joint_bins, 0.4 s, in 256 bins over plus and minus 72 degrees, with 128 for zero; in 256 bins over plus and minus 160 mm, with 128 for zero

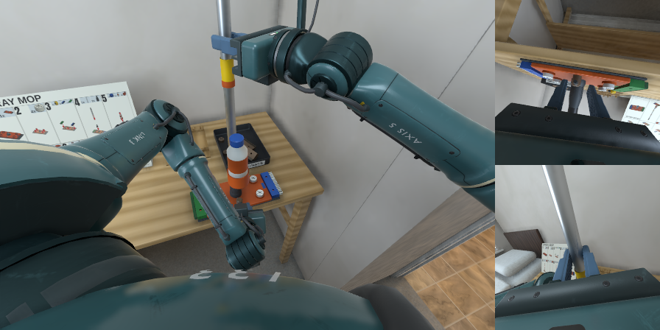R joints 80 -2 -70 89 -125 23 -157, 425 290 458, 20 98 -3, 98 -20 0, 21. L joints 73 32 -130 124 17 -111 -31, 366 233 49, 65 50 -57, -61 79 0, 38. Torso joints 356. Base. Head 32 46. Camera 98 42 565, 59 37 -72, 52 -85 0

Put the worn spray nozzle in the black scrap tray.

128 128 128 128 128 128 128 0 129 130 127 125 127 133 126 76 128 128 128 128 128 128
